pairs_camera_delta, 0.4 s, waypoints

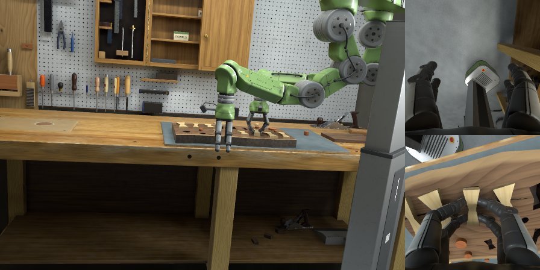R 263 -21 1915, -7 97 23, -100 -8 4, 14, tips 18 -16 146, 18 15 146, -18 17 146, -18 -16 146. L 71 31 1426, -7 97 21, 2 -21 98, 126, tips 18 74 147, 18 -74 147, -18 -74 147, -18 74 147. Base. Camera 1315, 8 -97 -22

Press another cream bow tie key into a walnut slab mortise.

R: position x=+0 y=+4 z=+1 grip=-14 thumb thumb_x=+0 thumb_y=+8 thumb_z=-3 index index_x=+0 index_y=-11 index_z=-5 middle middle_x=+0 middle_y=-12 middle_z=-4 ring ring_x=+0 ring_y=+12 ring_z=-4 | L: position x=+0 y=+0 z=+0 | base forward=+0 left=+0 turn_left=+0.0
